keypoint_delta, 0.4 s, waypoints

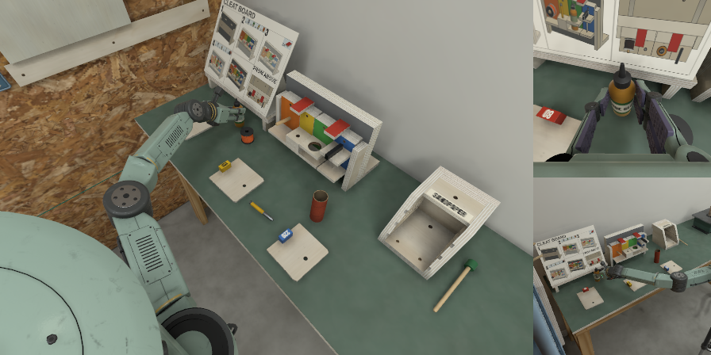R -138 710 875, 47 56 68, 82 0 -57, 39. Base. Camera 784, -2 79 62, 100 3 0

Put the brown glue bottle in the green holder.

R500465500510499493491499506 B500500500
